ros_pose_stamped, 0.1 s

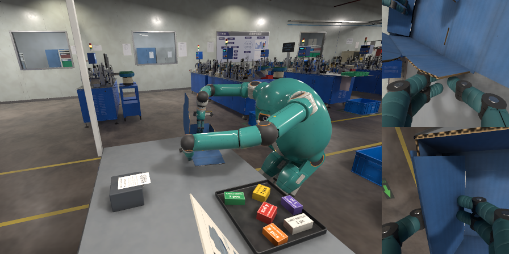R 503 -174 848, 8 -22 -97, 5 98 -22, 28, tips 0 -22 144, 12 24 145, -12 23 146. L 629 122 836, -6 -81 -58, -19 58 -79, 4, tips 0 11 146, 12 -10 147, -12 -10 147. Base. Camera 752 1057 1304, -15 -93 -33, -99 17 -3
right_pose: {position: {x: 0.5030, y: -0.1737, z: 0.8485}, orientation: {x: 0.021, y: 0.993, z: -0.110, w: 0.040}}
right_gripper: {position: 0.0281}
right_thumb: {thumb_x: 0.0000, thumb_y: -0.0218, thumb_z: 0.1441}
right_index: {index_x: 0.0115, index_y: 0.0240, index_z: 0.1453}
right_middle: {middle_x: -0.0115, middle_y: 0.0229, middle_z: 0.1455}
left_pose: {position: {x: 0.6286, y: 0.1217, z: 0.8360}, orientation: {x: 0.071, y: -0.886, z: 0.453, w: 0.071}}
left_gripper: {position: 0.0040}
left_thumb: {thumb_x: 0.0000, thumb_y: 0.0111, thumb_z: 0.1457}
left_index: {index_x: 0.0115, index_y: -0.0099, index_z: 0.1467}
left_middle: {middle_x: -0.0115, middle_y: -0.0101, middle_z: 0.1468}
base: {forward: 0.0000, left: 0.0000, turn_left: 0.000}

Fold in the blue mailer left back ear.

right_pose: {position: {x: 0.5030, y: -0.1737, z: 0.8481}, orientation: {x: 0.020, y: 0.992, z: -0.116, w: 0.040}}
right_gripper: {position: 0.0135}
right_thumb: {thumb_x: 0.0000, thumb_y: -0.0004, thumb_z: 0.1350}
right_index: {index_x: 0.0115, index_y: 0.0076, index_z: 0.1403}
right_middle: {middle_x: -0.0115, middle_y: 0.0069, middle_z: 0.1409}
left_pose: {position: {x: 0.6179, y: 0.1242, z: 0.8346}, orientation: {x: 0.128, y: -0.876, z: 0.452, w: 0.106}}
left_gripper: {position: 0.0046}
left_thumb: {thumb_x: 0.0000, thumb_y: 0.0107, thumb_z: 0.1451}
left_index: {index_x: 0.0115, index_y: -0.0104, index_z: 0.1468}
left_middle: {middle_x: -0.0115, middle_y: -0.0100, middle_z: 0.1468}
base: {forward: 0.0001, left: 0.0001, turn_left: 0.000}
